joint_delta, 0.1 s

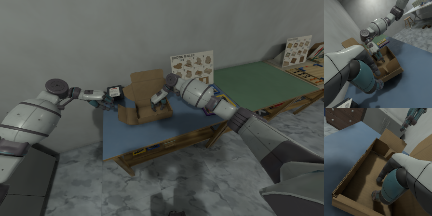R joints 70 34 -52 83 87 -76 -61, 723 -112 23, 0 0 -100, -6 100 0, 15, tips 21 33 153, 23 82 154, 9 54 93. L joints 60 43 -32 89 104 -77 -64, 704 200 141, 3 -34 -94, -5 94 -34, 4, tips 22 -40 153, 24 -76 155, 9 -54 93. Torso joints 485. Base. Head -13 48. Camera 186 -17 647, 65 -15 -75, -23 -97 0

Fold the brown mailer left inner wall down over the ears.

R497498497492497503493501t500500500i500503501m500500500 L502500501495503496498501t500501500i500499500m500500500 T499 B500500500 E500500
